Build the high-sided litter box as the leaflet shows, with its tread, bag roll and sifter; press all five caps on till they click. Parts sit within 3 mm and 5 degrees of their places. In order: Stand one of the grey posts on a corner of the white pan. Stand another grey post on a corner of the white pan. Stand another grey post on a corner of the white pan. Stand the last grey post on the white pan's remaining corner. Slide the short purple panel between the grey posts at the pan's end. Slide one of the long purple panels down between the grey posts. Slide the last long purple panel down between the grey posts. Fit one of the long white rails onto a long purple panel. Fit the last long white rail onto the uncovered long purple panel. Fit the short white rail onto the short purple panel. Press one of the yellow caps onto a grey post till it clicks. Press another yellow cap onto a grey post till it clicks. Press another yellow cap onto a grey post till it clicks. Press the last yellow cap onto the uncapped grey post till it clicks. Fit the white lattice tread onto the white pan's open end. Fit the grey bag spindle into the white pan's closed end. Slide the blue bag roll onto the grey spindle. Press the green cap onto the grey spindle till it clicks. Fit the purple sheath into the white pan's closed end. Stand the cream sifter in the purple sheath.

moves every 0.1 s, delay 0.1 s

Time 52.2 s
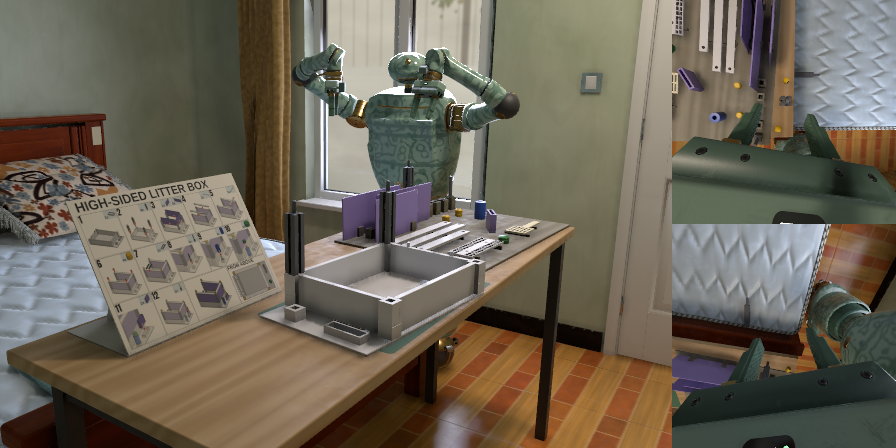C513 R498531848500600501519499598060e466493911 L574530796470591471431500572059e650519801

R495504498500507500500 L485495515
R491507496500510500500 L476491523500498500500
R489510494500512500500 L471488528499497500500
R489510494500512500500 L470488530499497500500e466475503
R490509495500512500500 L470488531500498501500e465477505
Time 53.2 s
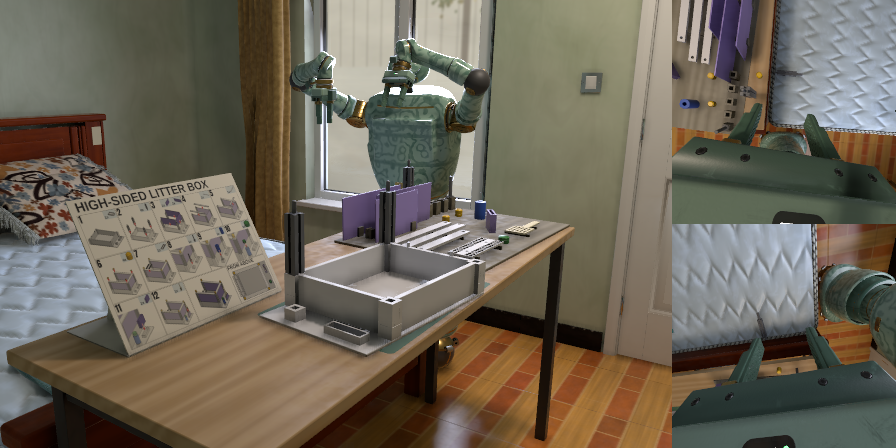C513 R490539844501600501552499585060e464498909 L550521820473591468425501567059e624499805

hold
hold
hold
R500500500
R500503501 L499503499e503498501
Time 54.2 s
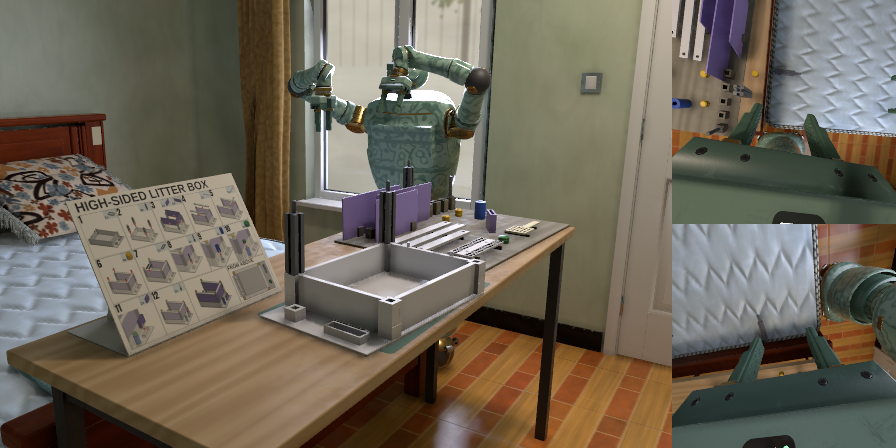C513 R489546843501600501554499584060e462504909 L548527820472591469425500566059e625498807

R501525500501500500500e493524495 L501525501500500500500e503512499
R500521500e493523495 L501522500e501513498
R500518500e494520497 L500518500e500512498
R501517501e494519497 L500516501e500512498
R501517501e494519497 L500517501e500513498
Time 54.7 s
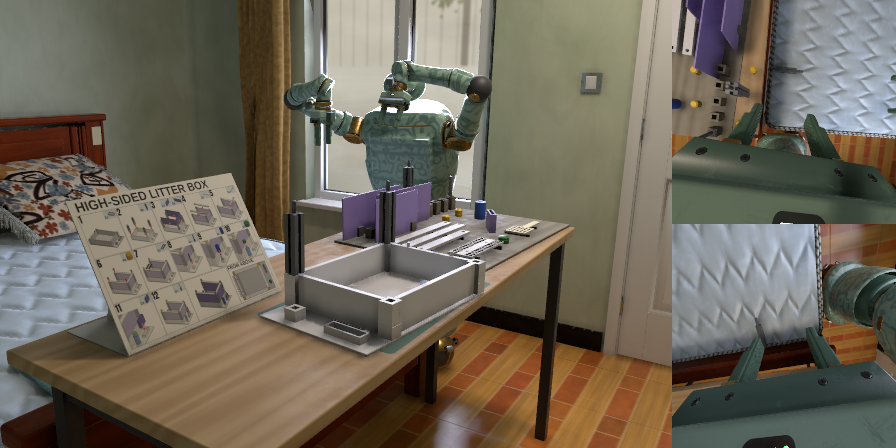C513 R489560843501600502554498584060e458517906 L548541820472591469425500566059e627505806

R500519500e493521496 L500519500e500514498
R500521500e493523496 L500520500e500515498
R500520500e493523496 L501520500e500515497
R500518501e493521496 L501518501e500514497
R501518501e493521496 L501518501e500513498
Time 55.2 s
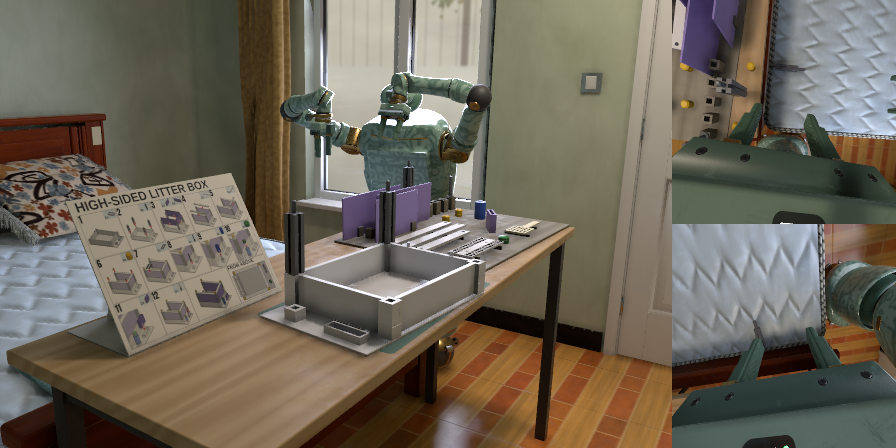C513 R489571843501600502554498584060e454529904 L548552820472591469425500566059e627512805

R501517501e494520496 L501517501e500513498
R501517501e494520496 L500517501e499514498
R501518501e493522496 L500519501e499515498
R500519501e493523495 L501520501e499516498
R500520501e492524495 L501520501e498519495
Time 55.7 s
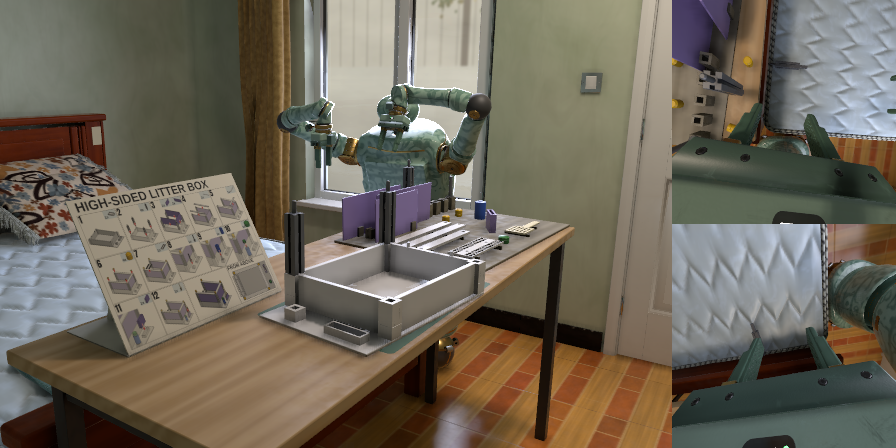C513 R489581843501600502554498584060e450541902 L548562820472591469425500566059e626520804

R501519501499500500500e493524495 L501519502e495522491
R501515501e494520495 L501515502e493522491
R501509502e496515496 L502509502499500500500e494517493
R501503502e498508498 L502503502e497509496
R501499502
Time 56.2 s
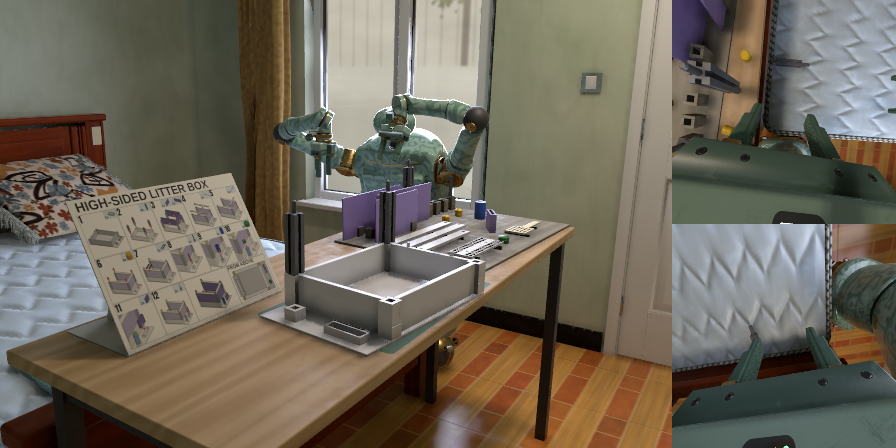C513 R489589843501600501554499584060e447552899 L548570820472591468425500566059e624531800

hold
hold
hold
R501501499
R503506490 L500500501
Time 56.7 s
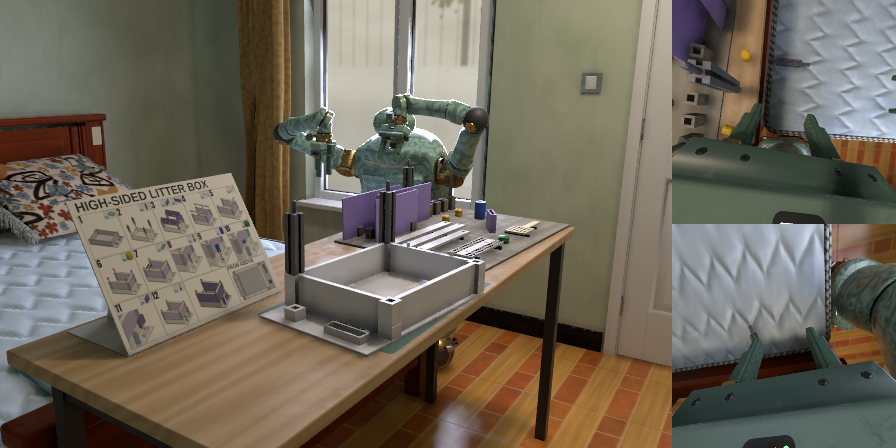C513 R489589844501600501554499584060e447552899 L548570821472591468425500566059e624531800

R505513478
R506517467
R507519461
R507520458499500501500
R506522456
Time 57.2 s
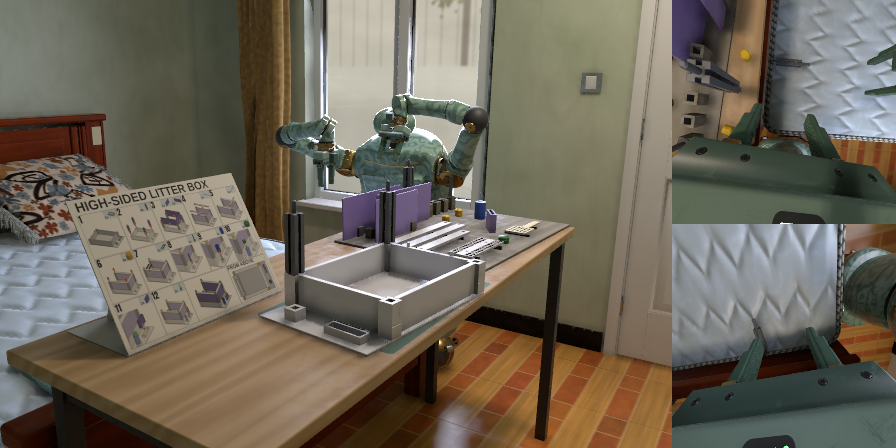C513 R492597828501600501554499584060e450555888 L548570821472591468425500566059e624531800

R505523456
R505523456
R506523456
R507523456
R508527461
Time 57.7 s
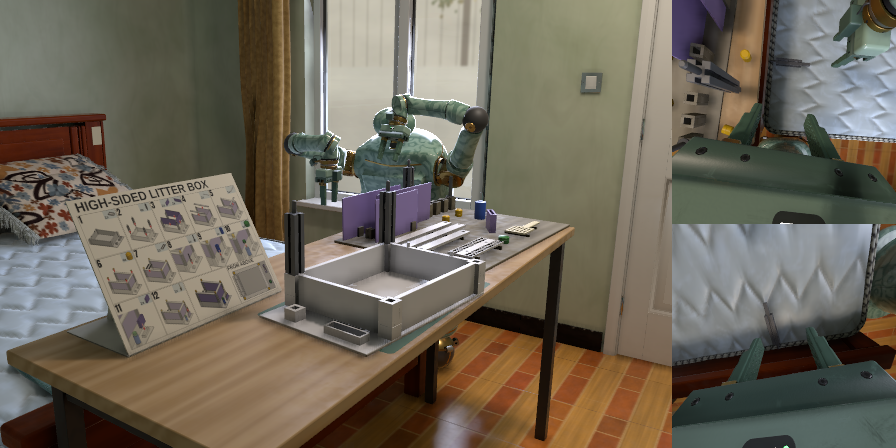C513 R495610803500600502554499584060e460561869 L548570821472591468425500566059e624531800

R508532466498499500500
R507537473
R508541479
R508545483
R508546486
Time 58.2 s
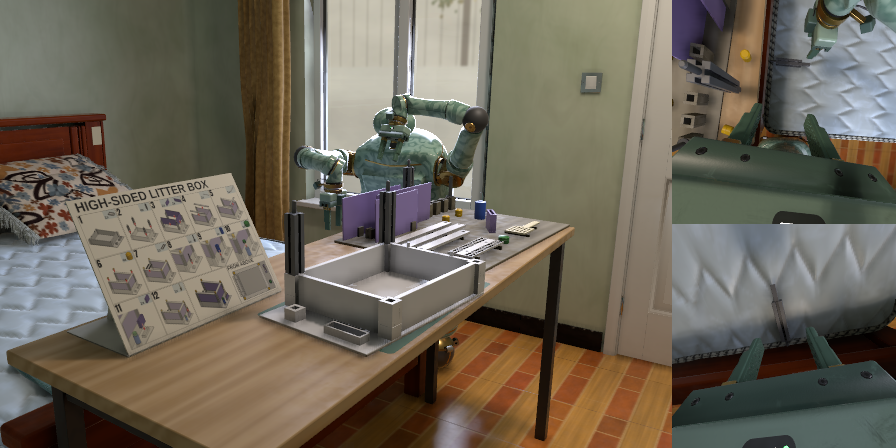C513 R498627789500600501553499585060e471572855 L548570821472591468425500566059e624531800

R507547487
R506546488499500500503
R504544490
R503538492499500500493
R502530496
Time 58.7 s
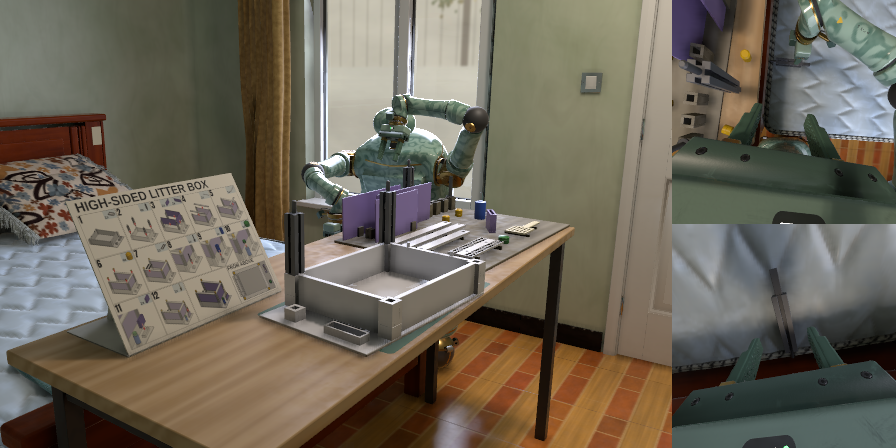C513 R502655781500600501553499584063e478588849 L548570821472591468425500566059e624531800

R501521499
R500510500
hold
hold
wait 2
R501504500
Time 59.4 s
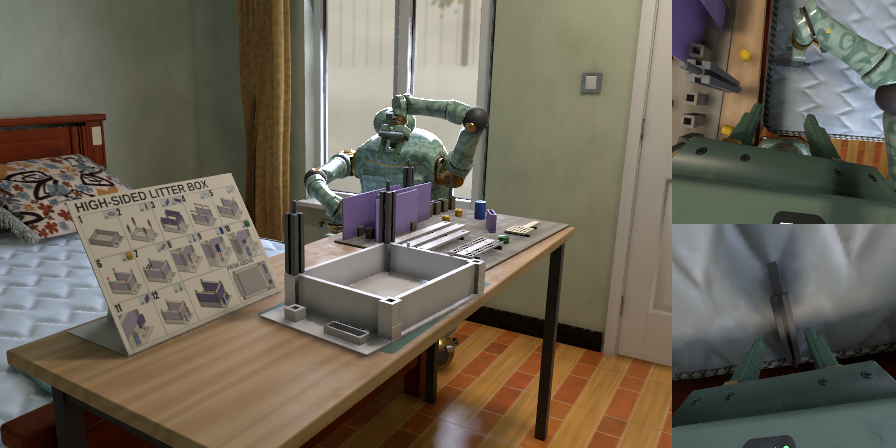C513 R502663780500600500553500585056e481594849 L548570821472591468425500566059e624531800

R501510500
R501516501
R501519501500501500500
R502519502
R503519503500501500496
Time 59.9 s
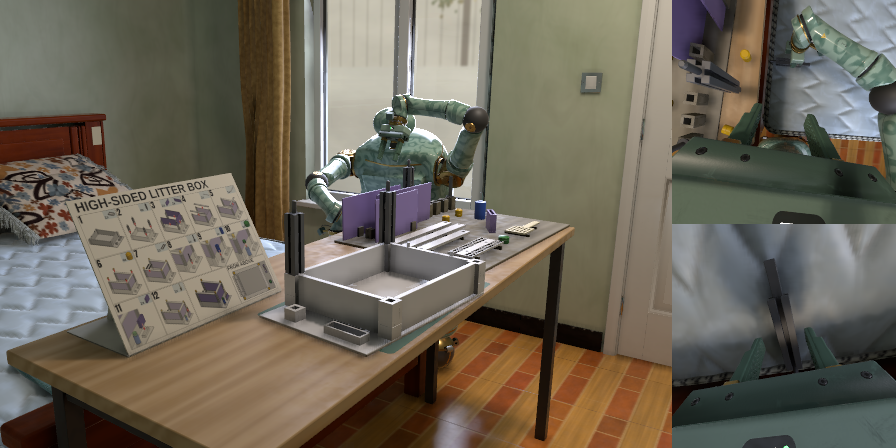C513 R502668780500600500554500584056e482598848 L548571821472591468425500566059e624531800

R502518502
R501516502500500501496
R500512501
R501509501500500500500
R501505501
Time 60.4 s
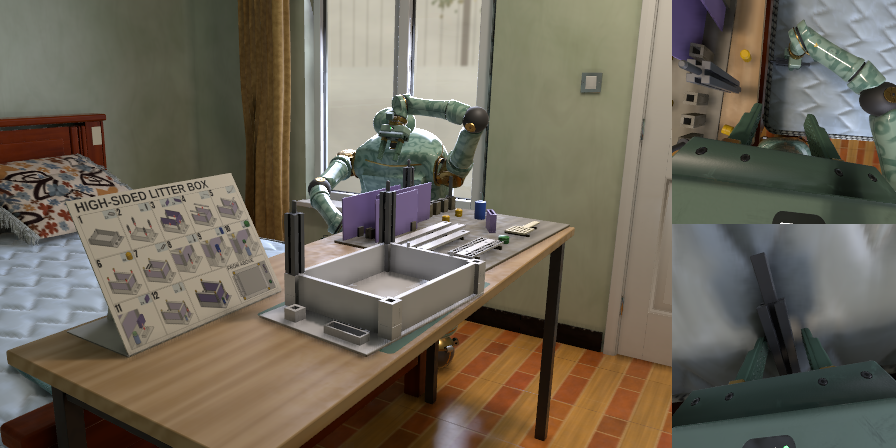C513 R503679781500600500555500584048e485603848 L548570821472591468425500566059e624531800

hold
hold
hold
R500499500500500500460
R501499500500500500460
R501499501500500500460
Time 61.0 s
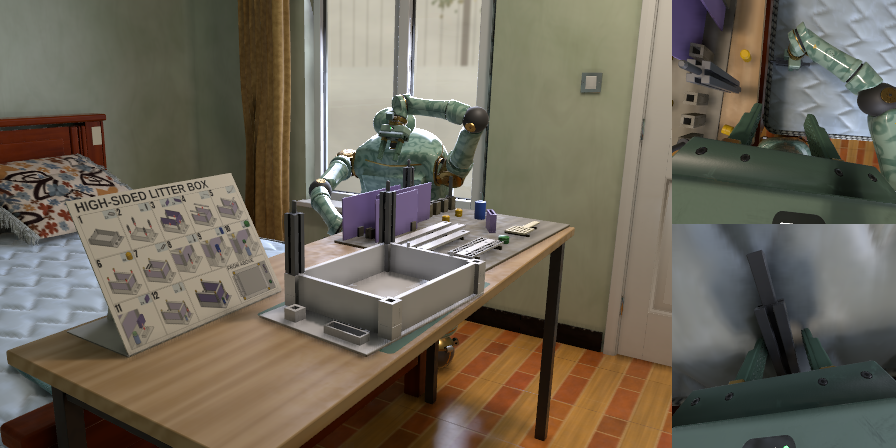C513 R503680781500600501555500584040e485604848 L548570821472591468425500566059e624531800

hold
hold
R500499500
hold
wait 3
R499488501
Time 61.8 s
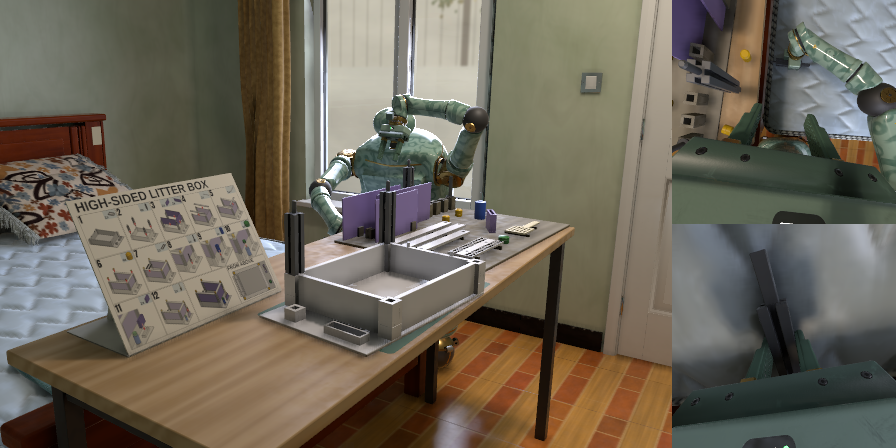C513 R503680781500600501555500584029e486604848 L548570821472591468425500566059e624531800

R497476503
R494464507e479481506
R493457511
R491456515
R489456518
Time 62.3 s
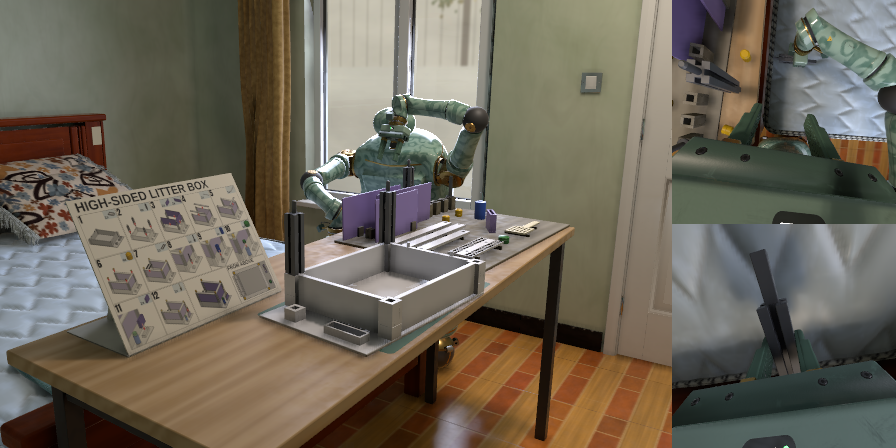C513 R501664785500600500554500584029e477596851 L548571821472591468425500566059e624531800

R488457520
R487456521
R487456524
R489457526
R492459528
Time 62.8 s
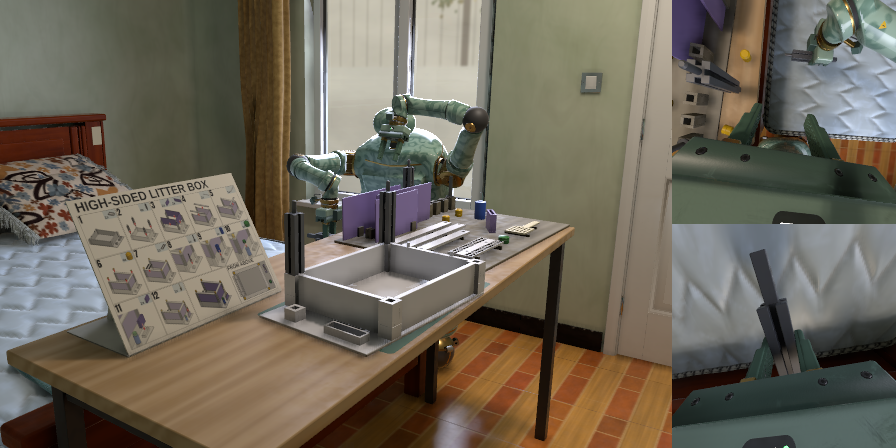C513 R494640796500600500555500584029e463581860 L548571821472591468425500566059e624531800

R496460531
R499462533
R501462534
R501463534
R500463535
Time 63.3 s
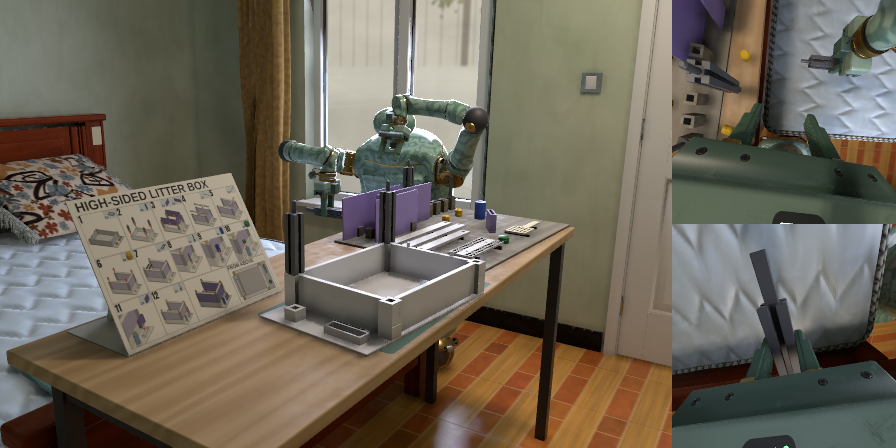C513 R493619813500600500555500584029e454568873 L548571821472591468425500566059e624531800

R498463535
R497463534
R497466531
R498470528
R500477522
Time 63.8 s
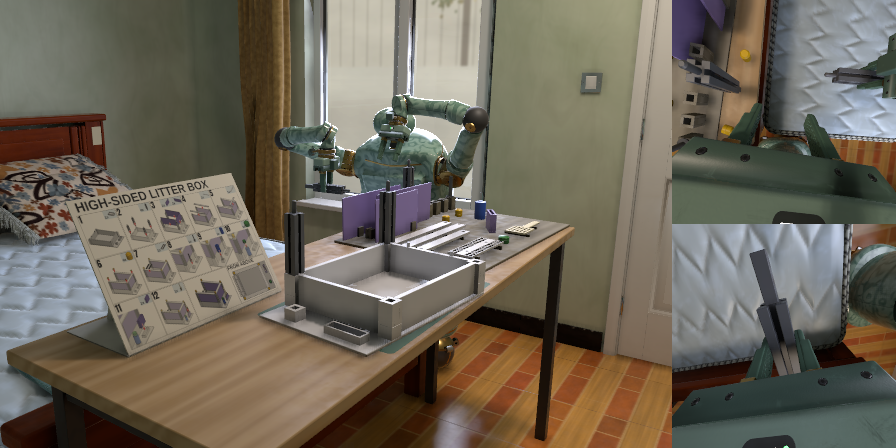C513 R492602830500600500555500584029e449557887 L548570821472591468425500566059e624531800

R501483516
R501491508
R500496503
hold
hold
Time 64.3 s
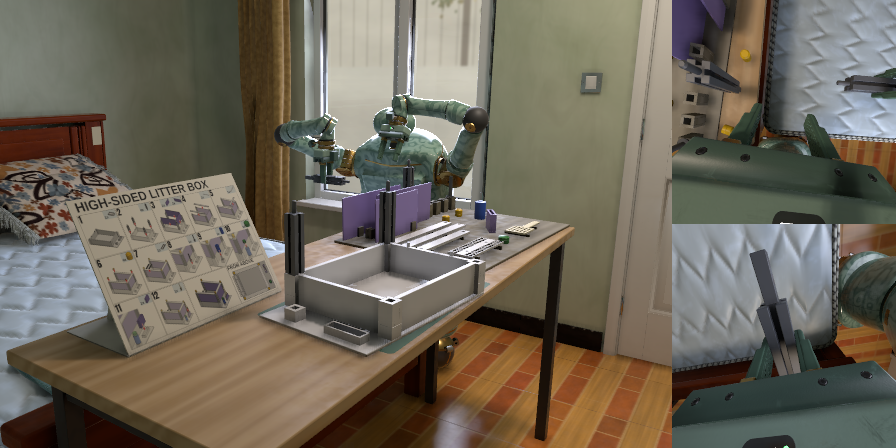C513 R492595837500600501555499584029e448554893 L548571821472591468425500566059e624531800

L501499501
R501495502e500499500 L501496502e502496502
R502488503e502493502 L501490502e504490505
R502483503499500500500e504485505 L502484503499500501500e506484508
R502480503e506480506 L502480502e508479511
R501476502e507477506 L501477501e508476513
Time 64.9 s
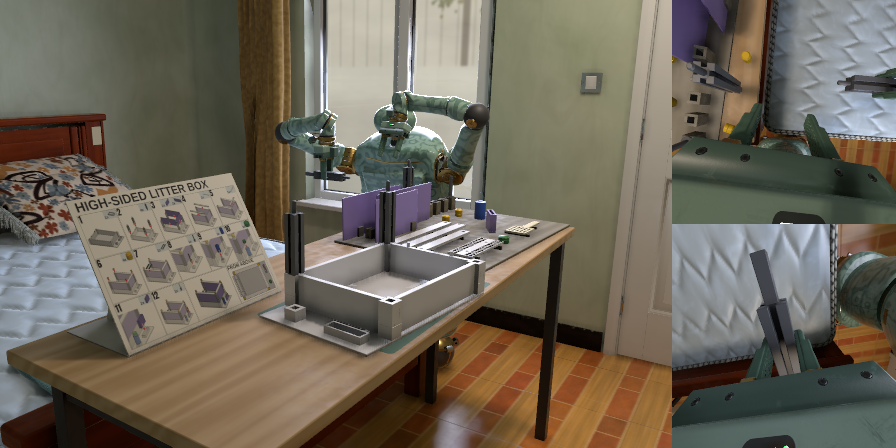C513 R492590837500600500555500584029e449550894 L549566821472590468425500566059e625527802

R500473501e508475506 L501474501e507475513
R501475501499500501500e508475506 L501475502e506476511
R501477501e508475506 L501476502e505477510
R500478501e508476506 L500478501e504478509
R500478500e507477506 L500478500e504478509
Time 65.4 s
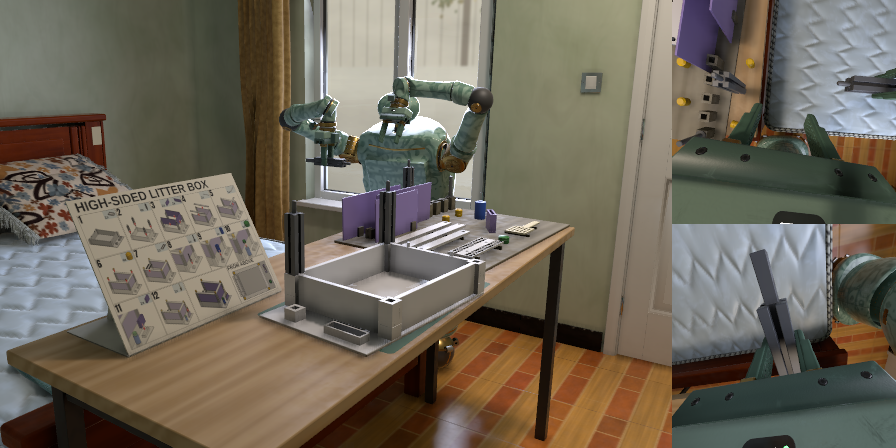C513 R492577838499600499555501584029e454537897 L549553822472590468425500566059e629514809

R500478500e508477505 L500478500e504479508
R500480500e507478505 L501480501e503480507
R501480501e507478505 L501480501e503480507
R501481501e507479504 L500481500e503480507
R500480500e507479504 L500481500e503480507
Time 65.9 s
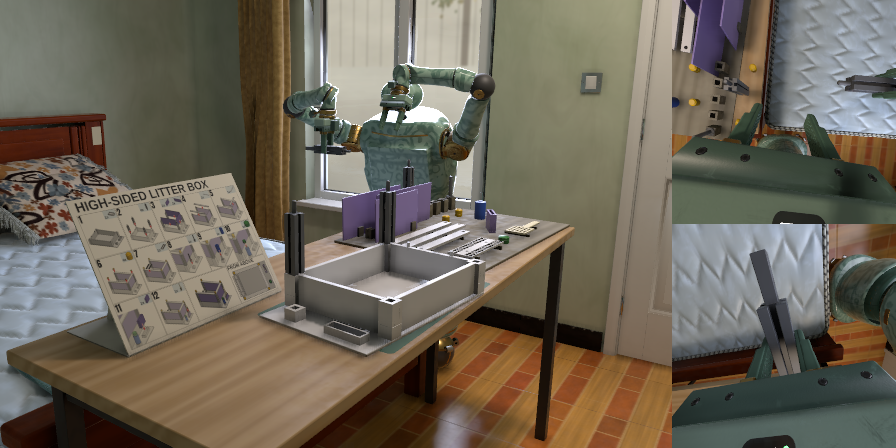C513 R492565838499600499555501584029e458524900 L549541822472590468425500566059e631502813

R500479500e507478504 L500480500e503480507
R500480501e507479504 L500480501e502480507
R500480500500500500500e507479504 L500480501e502480507
R500481500e507479503 L500481500e502480506
R500480500e507478503 L500480500e502480506
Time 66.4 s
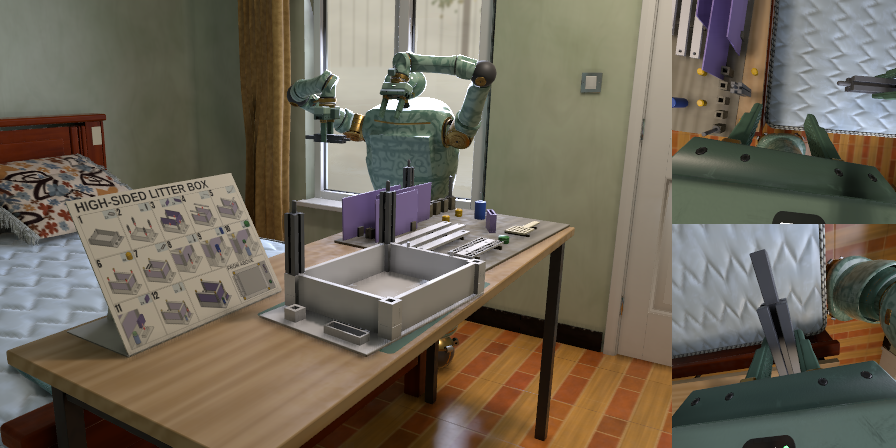C513 R492554838499600499554501584029e462512902 L549531822472590468425500566059e632491817

R500480500e508478503 L500480499e502480506
R500482500500500500500e507480502 L500482499e502481505
R500486499e506482502 L500486499e501482504
R500491499500500499500e504487501 L500491499500500500500e501487503
Le500495501
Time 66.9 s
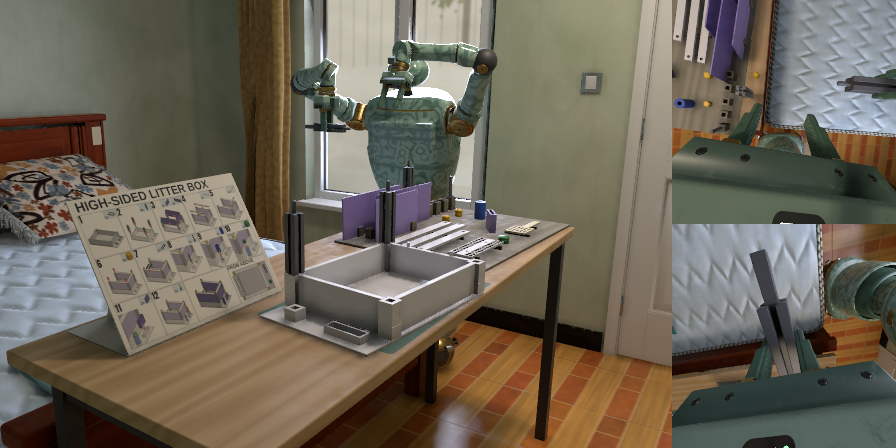C513 R492545837499600500555500584029e465501904 L548521821472590468425500566059e633480820

R499499500500500500500 L499499500
hold
L501498501500500500500
hold
hold
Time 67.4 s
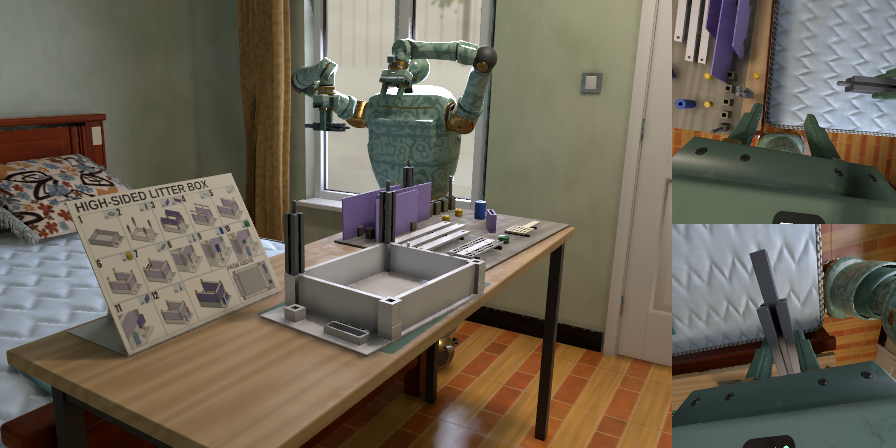C513 R492544837500600500555500584029e466500904 L548521821472591468425500566059e633479820

R502499501498500497500 L503502499
R503499502496500493500 L506506497e504507493
R504500504494500489500 L508510495500499500500e505512489
R506501504492500486500 L510512492499498500500e508512489
R506500505491500485500 L511513492499498501500
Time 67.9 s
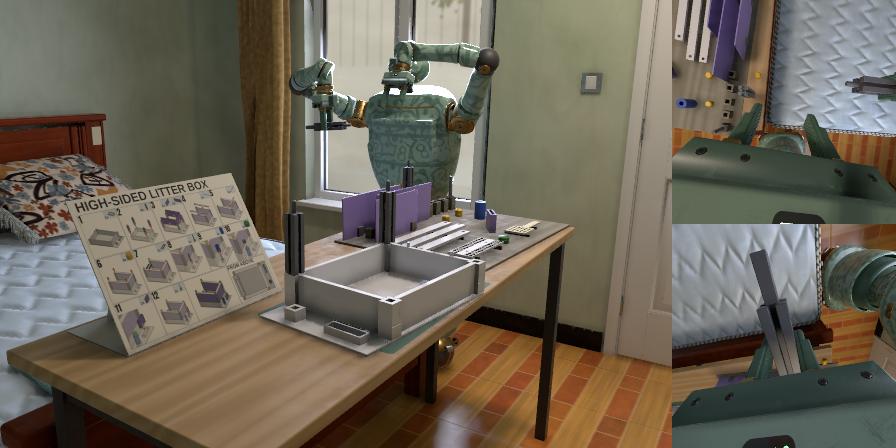C513 R493544838507600496555500584029e462503907 L550523820472591468425500566059e635482817

R506498505490500485500 L511513493499498501500
R507498506490500485500 L512514494500498500500
R506498505491500485500 L512514494500498500500
R505498505491500485500 L511514494499498500500
R505497505491500485500 L511514494499498500500
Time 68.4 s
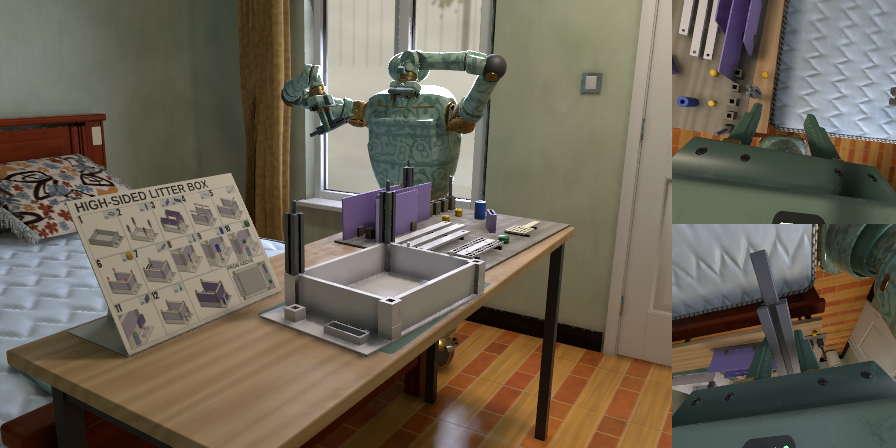C513 R496544840536590477554500584029e453515918 L556531815472590466422500563059e641487813

R505497506491500485500 L512514494499498500500
R506498506491499485500 L512514493499498501500
R506498505490499485500 L511514492500498501500
R505497505490500485500 L511515492500498500500
R504496506491500485500 L510515493499498500500
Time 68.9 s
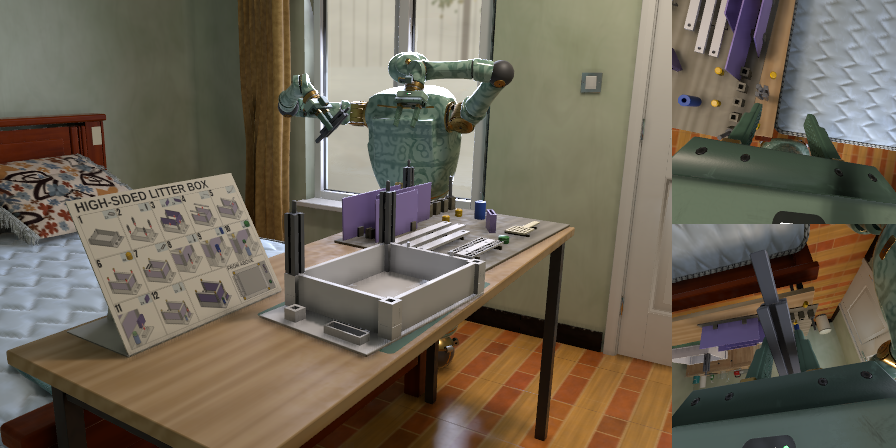C513 R499543843559571463554500584029e449527930 L562540811473589464420500560059e647493811

R505496506491500485500 L510515493499498500500
R505497506491500485500 L509515493
R504497506491500485500 L508516493500499500500
R503496506490499485500 L506517494
R503496506490499485500 L505518494
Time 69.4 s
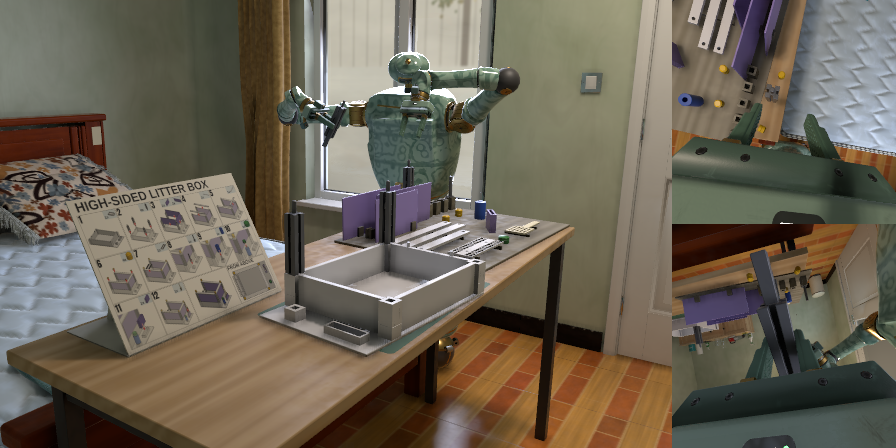C513 R501541846575545452554499584029e448537941 L567549807474589462418500558059e652499809

R503497507491500485500 L505518494499499500500
R503497508491500486500 L504518494
R502496507491500487500 L503517495
R502496505492500488500 L503516495
R502497503494500490500 L502512495
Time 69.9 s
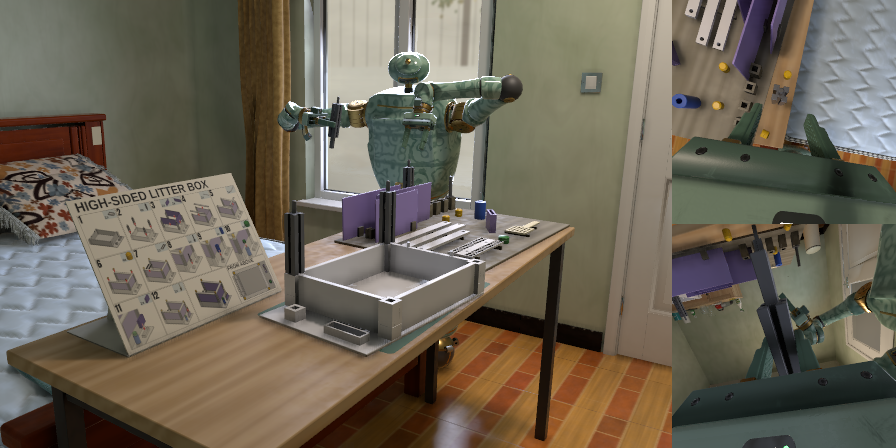C513 R503540849583514447554500584029e450545950 L569559803474589461418501557059e654505806

R501498503496500493500 L502509497
R500499503498500496500e500500503 L501504499
hold
hold
hold
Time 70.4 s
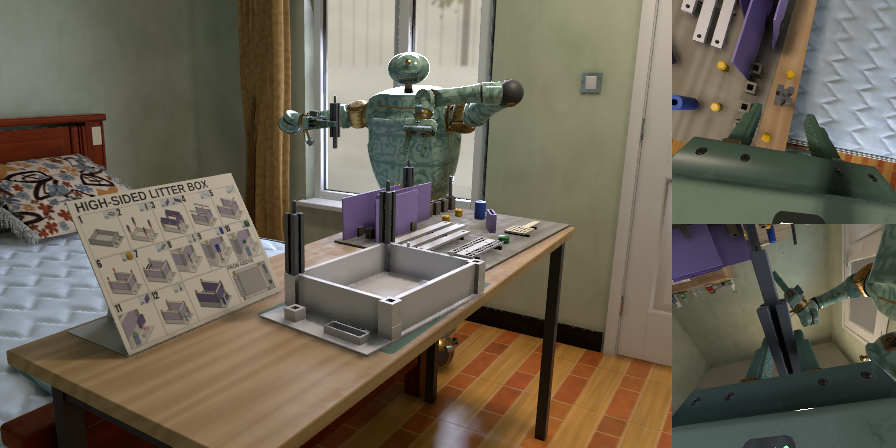C513 R503539850584501446554500584029e450547952 L570563802474589461418501557059e654509805

L499505497
L496513493
L494520490
L494523489500500501500
L494524489
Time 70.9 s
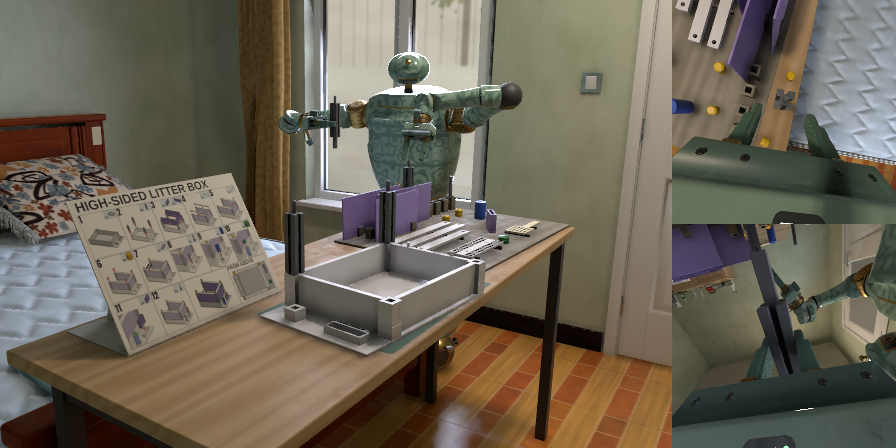C513 R503539850584501446554500584029e450547952 L568568799474589462418501557059e653512804

L494524489500500501493
L493523490
L494521491500501500491
L496516493
L497510495
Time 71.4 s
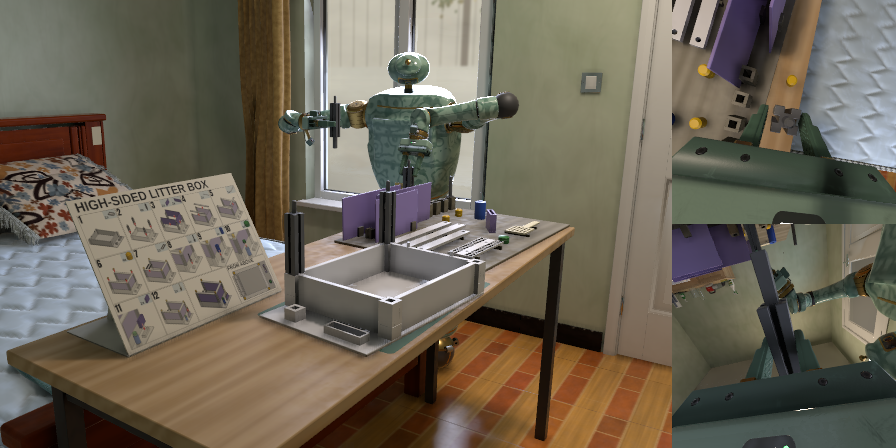C513 R503539850584501446554500584029e450547952 L565580793473589462418500557043e649520800

L498505498
hold
hold
hold
L501499500499500500460
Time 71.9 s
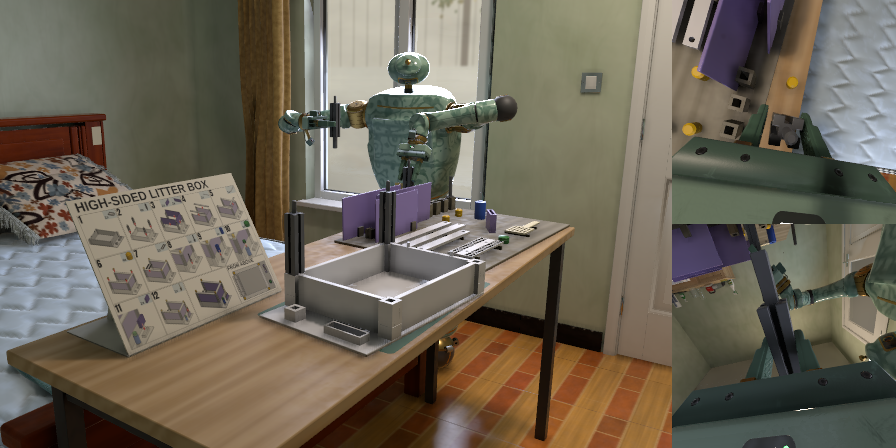C513 R503539850584501446554500584029e450547952 L564585791473589462418500557044e648522800

L500499500500500500460
L500500500500500500470
hold
hold
hold
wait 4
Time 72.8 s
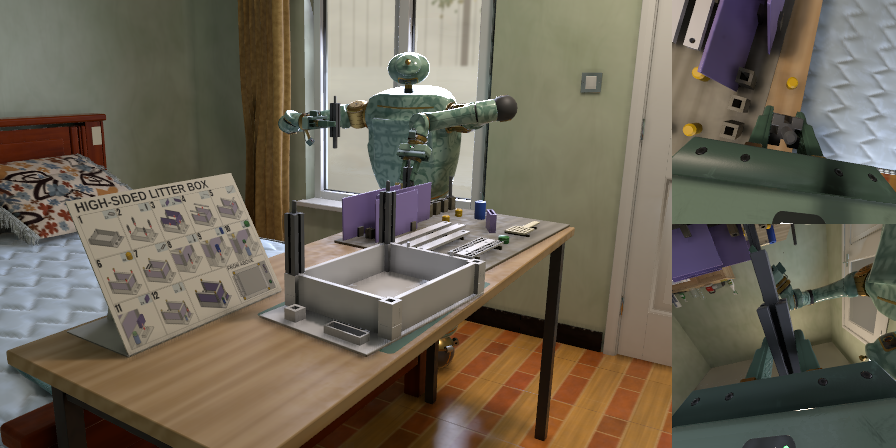C513 R503539850584501446554500584029e450547952 L564584791473588462418500557030e648522800

L501489501
L501476501
L499464502
L498457502500499500500
L499456505
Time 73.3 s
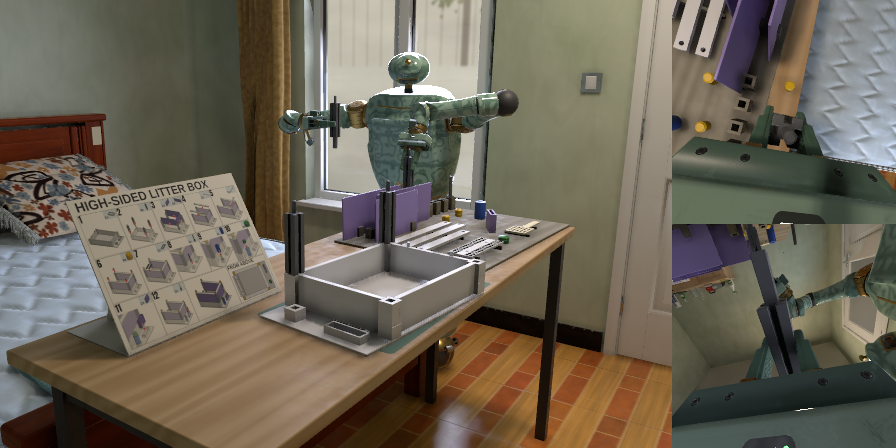C513 R503539850584501446554500584029e450547952 L563573792473588462418500557030e649517801

L501456509e502474509
L502457513500499500500e501472511
L501459517
L501460518500499500500
L501459518500498500500
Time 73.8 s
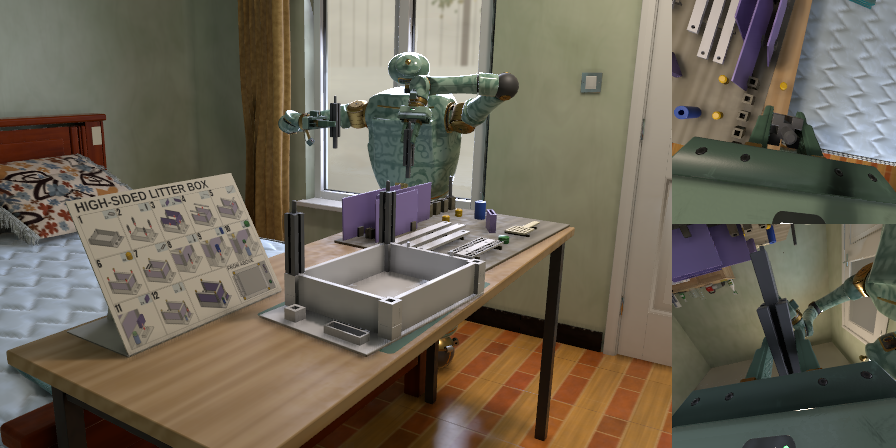C513 R503539850584501446554500584029e450547952 L564550798473588461417500556030e650503806

L501462518
L500466517500499500500
L501472513
L502479509
L502489504
